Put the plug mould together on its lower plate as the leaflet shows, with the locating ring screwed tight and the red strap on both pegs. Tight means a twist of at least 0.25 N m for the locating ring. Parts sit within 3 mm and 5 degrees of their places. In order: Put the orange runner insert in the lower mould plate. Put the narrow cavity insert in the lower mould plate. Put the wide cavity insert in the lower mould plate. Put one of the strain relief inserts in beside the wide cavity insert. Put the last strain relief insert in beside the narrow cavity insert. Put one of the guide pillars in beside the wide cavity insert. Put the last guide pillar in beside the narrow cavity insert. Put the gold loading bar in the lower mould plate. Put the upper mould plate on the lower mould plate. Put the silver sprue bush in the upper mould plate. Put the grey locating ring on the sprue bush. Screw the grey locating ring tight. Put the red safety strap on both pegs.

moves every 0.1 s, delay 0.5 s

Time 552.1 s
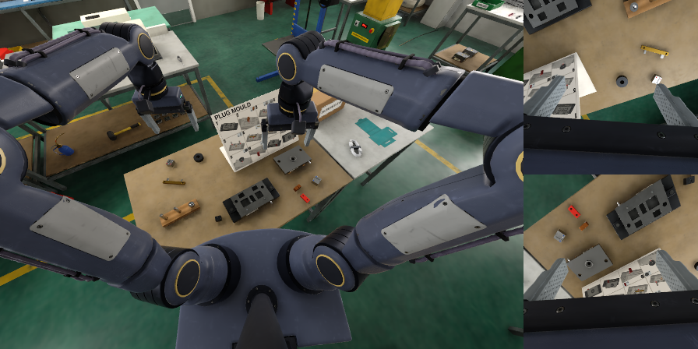C560 R519600331500600500400500491110e572531273 L436602347500600500400500491110e425534270

hold
R505512501500504500460 L491503490500510500460
R509526504500509500460 L481508480500521500460
R512538504500513500460 L473511471500529500460
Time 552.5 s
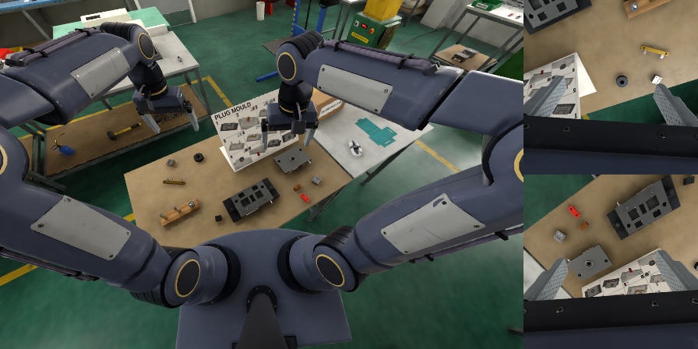C560 R519600331500600500400500491110e572531273 L435602348500600500400500491110e425534270

R514544503500516500500 L469511466500533500460
R515548504501517500460 L467512464500536500461
R514546505501516500460 L468513465500536500500
R515546505500517500460 L467514464500537500500
R516545506500517500462 L466514463500537501500
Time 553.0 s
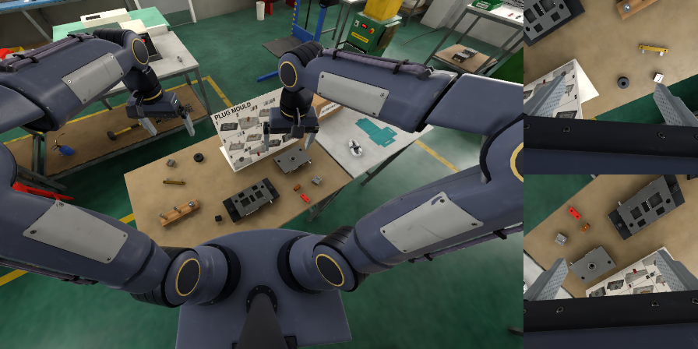C560 R522608332500600499400500500110e571532275 L430604342500600500401500512096e422533263

R516545506501516500500 L466513463500537501500
R516545506501516500500 L466512464500536500500
R515545505501517500500 L467511466500536500500
R515545505501517500500 L469511467500536501500
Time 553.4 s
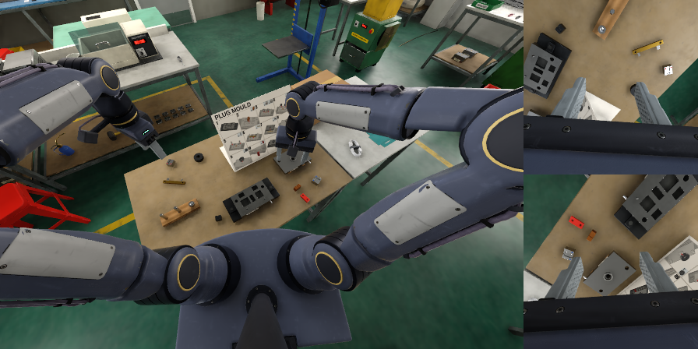C560 R529632335500600499404500529062e569533282 L414611325501600500426500567050e421532249

R516546506500516500500 L474509471500530501500
R517548506500516500500 L480507477500522500500
R515547506501516500500 L490503487500512500500
R513543506501515500500 L497500495
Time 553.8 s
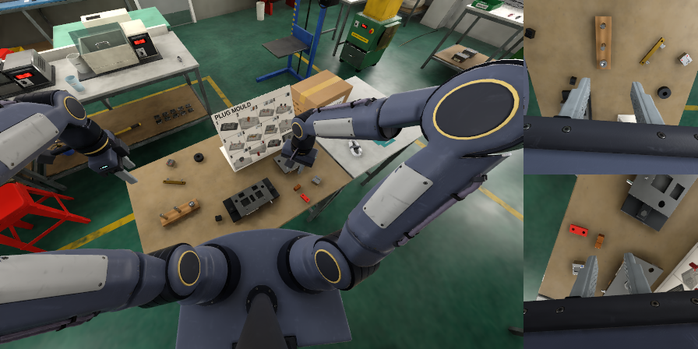C560 R535650338500600499413500549032e565536294 L400617311500600500466500594050e423532240

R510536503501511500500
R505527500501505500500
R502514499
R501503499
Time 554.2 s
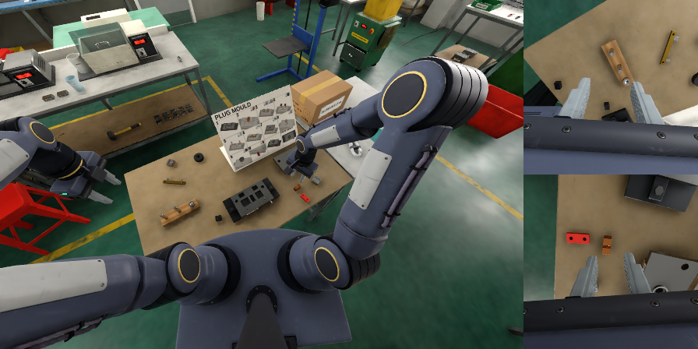C560 R542671341500600499428501569032e560545310 L390621300501600500505500600050e425532236

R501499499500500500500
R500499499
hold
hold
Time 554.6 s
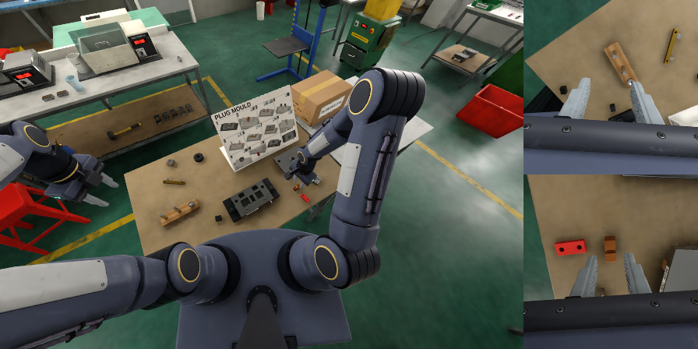C560 R545686342500600500438500578032e556553319 L389620300500600500506500600050e425532236

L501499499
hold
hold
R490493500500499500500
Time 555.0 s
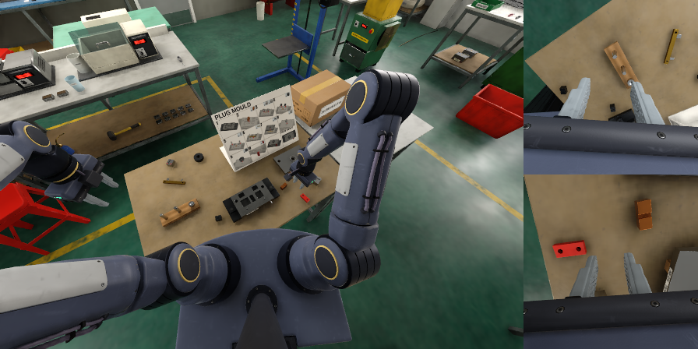C560 R545686342500600500438500578032e556553319 L389620300500600500506500600050e425532236

R478489501500497500500
R465493503500494501500
R458502505500494501500
R466511504500495500500
R479518501500496500500
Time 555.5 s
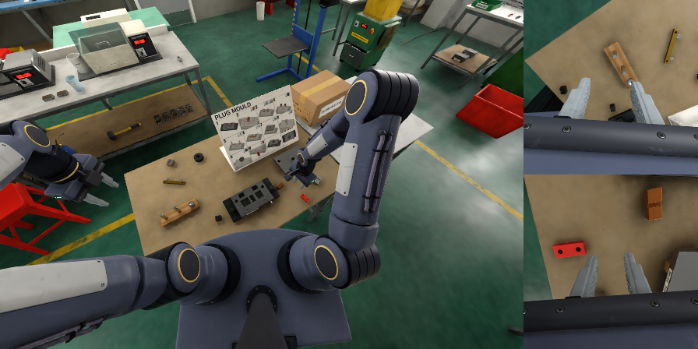C560 R543685342500600500437500578032e555552318 L389620300500600500506500600050e424532236

R490521500
R497519500
R501512499
R501504499
